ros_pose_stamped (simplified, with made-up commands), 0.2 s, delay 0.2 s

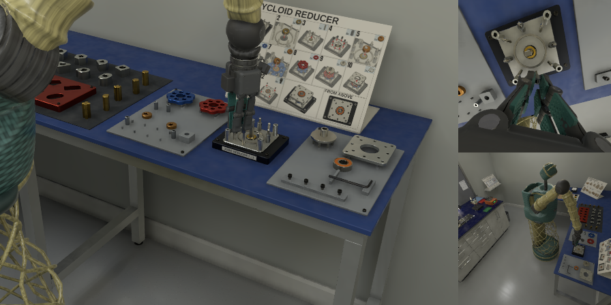R 623 -235 83, 0 0 -100, -33 -94 0, 11. Base. Camera -329 -1062 722, 64 58 -50, 69 -72 5
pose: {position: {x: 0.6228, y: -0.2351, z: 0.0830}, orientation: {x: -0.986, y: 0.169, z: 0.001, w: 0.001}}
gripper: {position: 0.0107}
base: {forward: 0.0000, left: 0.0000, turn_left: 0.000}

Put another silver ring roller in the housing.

pose: {position: {x: 0.6229, y: -0.2348, z: 0.0766}, orientation: {x: -0.986, y: 0.169, z: 0.001, w: 0.001}}
gripper: {position: 0.0000}
